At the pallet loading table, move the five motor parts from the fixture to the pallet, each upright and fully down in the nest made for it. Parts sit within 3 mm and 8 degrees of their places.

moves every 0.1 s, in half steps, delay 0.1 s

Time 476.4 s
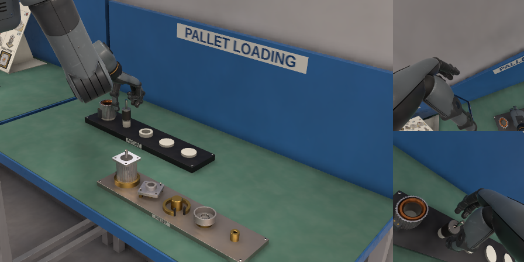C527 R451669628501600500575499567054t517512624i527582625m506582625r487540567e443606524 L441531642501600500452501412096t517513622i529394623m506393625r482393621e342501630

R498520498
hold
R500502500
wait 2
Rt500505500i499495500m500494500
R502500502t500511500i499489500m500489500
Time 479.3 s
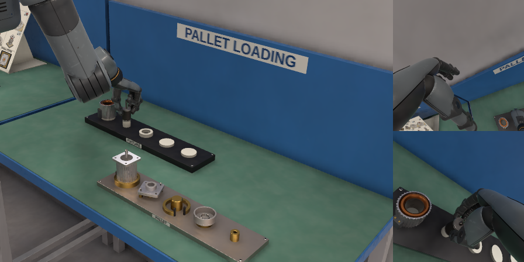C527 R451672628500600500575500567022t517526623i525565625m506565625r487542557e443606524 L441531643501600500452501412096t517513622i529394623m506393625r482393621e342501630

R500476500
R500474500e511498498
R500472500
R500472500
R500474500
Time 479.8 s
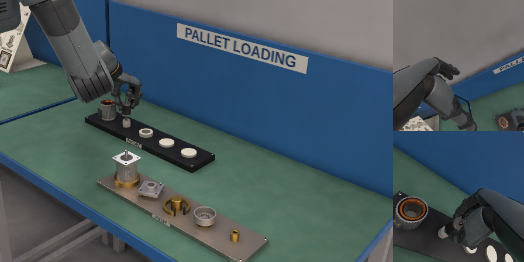C527 R451667628500600501575500567022t517526623i525565625m506565625r487542557e444606523 L441531643501600500452501412096t517513622i529394623m506393625r482393621e342501629

R500480500
hold
R500496500
hold
hold
R503496496
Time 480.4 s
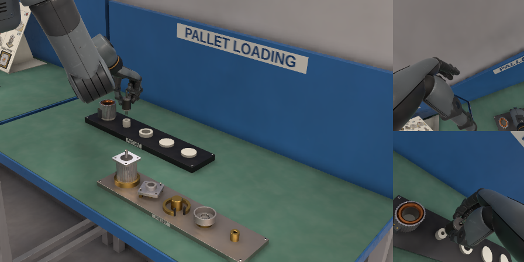C527 R451663628500600500575500567022t517526623i525565625m506565625r487542556e445606523 L441531643501600500452501412096t517513622i529394623m506393625r482393621e342501629

R506494491
R511492480
R519492473
R526492466
R531492460
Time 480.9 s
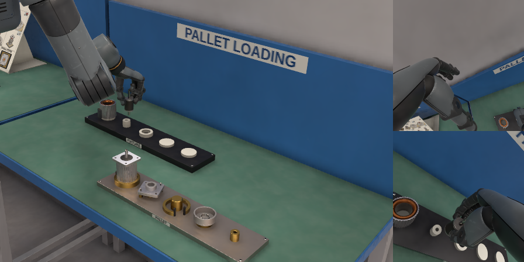C527 R455661622500600501575500567022t517526623i525565625m506565625r487542556e447606517 L441531643501600500452501412096t517513622i529394623m506393625r482393621e342501629

R536496453
R541498448e524488449
R546498445
R548498441
R550498439
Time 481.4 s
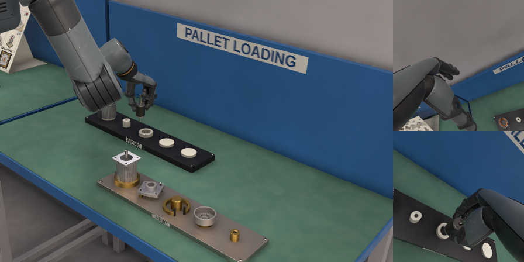C527 R467661608500600501575500567022t517526623i525565625m506565625r487542556e452603503 L441531643501600500452501412096t517513622i529394623m506393625r482393621e342501630

R550500439
R552500440
R552498440e521470447
R551498437e521468447
R551500435e517468448
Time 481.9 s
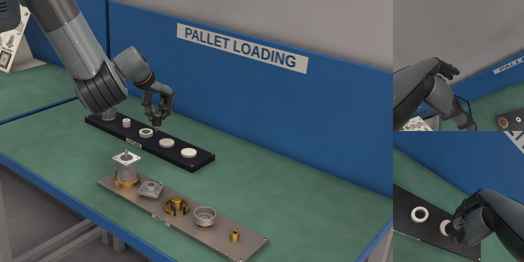C527 R480661594500600501574500567022t517526623i525565625m506565625r487542556e456598490 L441531642501600500452501412096t517513622i529394623m506393625r482393621e342501630

R551502435e512468449
R551500437e512466453
R551500437e511464457
R552500440498500498500e510462461
R552500440e510464463
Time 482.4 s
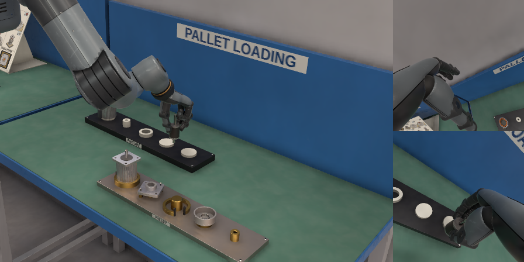C527 R495661575500600500574500567022t517526623i525565625m506565625r487542556e460586475 L441531642501600500452501412096t517513622i529394623m506393625r482393621e342501630

R552500440e508464465
R551498437e508462465
R549496437e507460469
R549498437e508462473
R550500439e508464477
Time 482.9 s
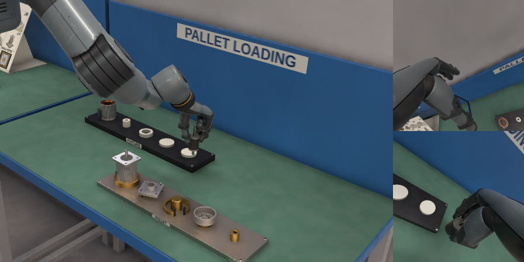C527 R508661560501600500574500567022t517526623i525565625m506565625r487542556e462578467 L441531642501600500452501412096t517513622i529394623m506393625r482393621e342501629

R552502440e509464481
R552500440
R553500438
R551502437
R553498438
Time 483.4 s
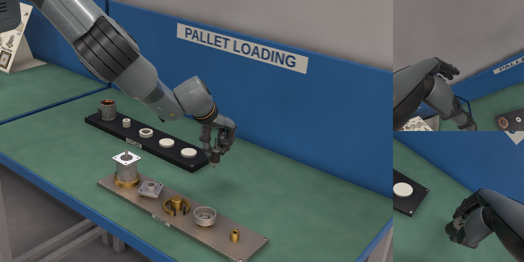C527 R524662541501600500575500567022t517526623i525565625m506565625r487542556e465567462 L441531642501600500452501412096t517513622i529394623m506393625r482393621e342501630

R552496440
R550498441
R546500439
R537504433
R528506428
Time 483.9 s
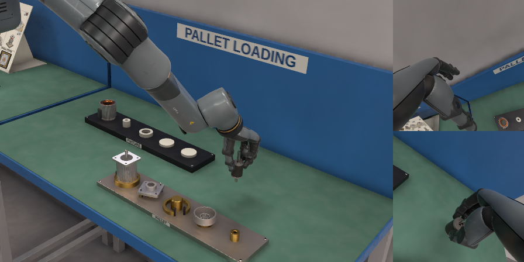C527 R537662525501600500574500567022t517526623i525565625m506565625r487542556e469559461 L441531643501600500452501412096t517513622i529394623m506393625r482393621e342501630

R514506425
R506504426
R499504431
R498502437
R499502443
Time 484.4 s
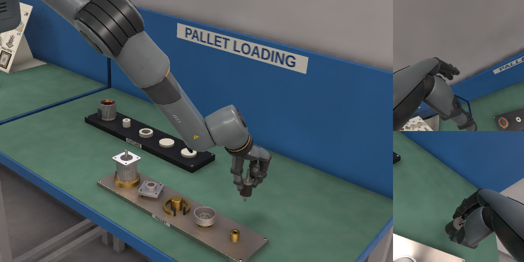C527 R539664507501600500575499567022t517526623i525565625m506565625r487542556e467556458 L441531642501600500452501412096t517513622i529394623m506393625r482393621e342501630

R500502449
R501500458
R500502465
R500500476t502513497m500493497r500501500
R498500486
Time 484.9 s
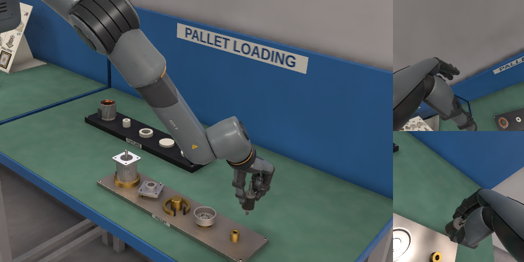C527 R539665495501600500575499567022t517526623i525565625m506565625r486542556e465554456 L441531642501600500452501412096t517513622i529394623m506393625r482393621e342501629

R499498494
hold
hold
hold
R493500493
R486500484
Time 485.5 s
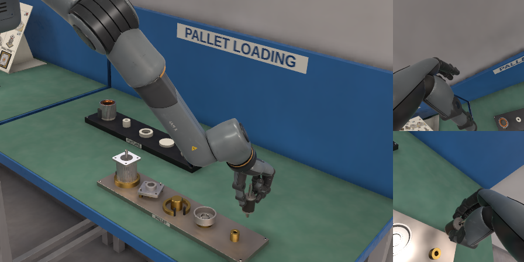C527 R539665494501600500575499567022t517526623i525565625m506564624r486543556e465553456 L441531642501600500452501412096t517513622i529394623m506393625r482393621e342501629

R479502478502500498500
R477504478
R474506473
R478506474502500498500
R481510479
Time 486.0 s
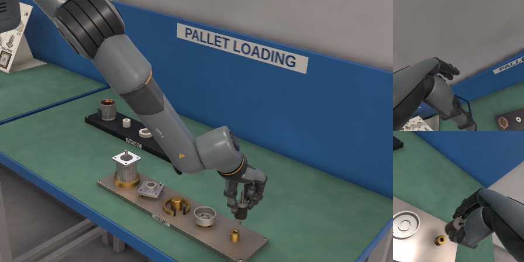C527 R533666487502600502575498567022t517526623i525565625m506564624r486543556e459555451 L441531642501600500452501412096t517513622i529394623m506393625r482393621e342501629

R488512486
R493508495
hold
hold
hold
hold
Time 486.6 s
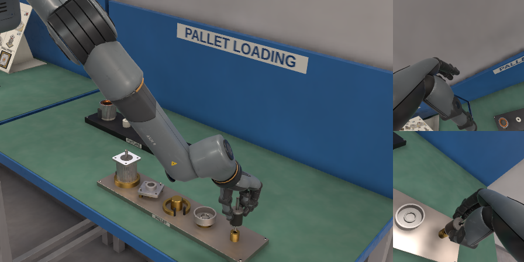C527 R532668485502600502575497567022t517526623i525565625m506564624r486543556e457557450 L441531642501600500452501412096t517513622i529394623m506393625r482393621e342501629

R500498500
R502498498
hold
R500500500
R500502500
Rt500513497
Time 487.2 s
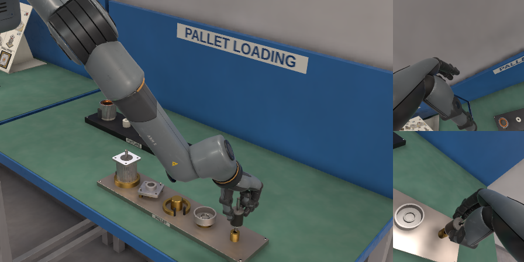C527 R532669485502600502575497567022t517526623i525565625m506564624r486543556e457557451 L441531642501600500452501412096t517513622i529394623m506393625r482393621e342501630

R500500500
R500500500
R500500500
R500500500
R500502500
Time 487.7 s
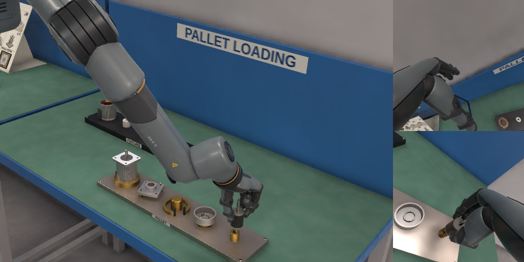C527 R532669485502600502575497567022t516526623i525564625m506564624r486543556e457557451 L441531642501600500452501412096t517513622i529394623m506393625r482393621e342501630

hold
R498502500
R500504500
R500498500
hold
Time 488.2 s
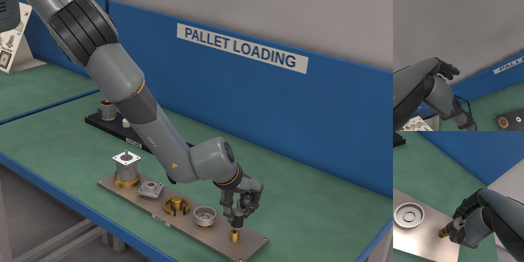C527 R532669485502600502575497567022t516526623i525564625m506564624r486543556e458558451 L441531642501600500452501412096t517513622i529394623m506393625r482393621e342501630

hold
hold
hold
hold
hold
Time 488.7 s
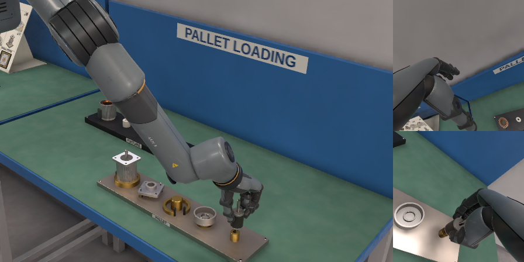C527 R532670485502600502575497567022t516526623i525564625m506564624r486543556e457558451 L441531642501600500452501412096t517513622i529394623m506393625r482393621e342501629

R498498502500500498500
Rt502514497
R498498502
R498498500498500500500
hold
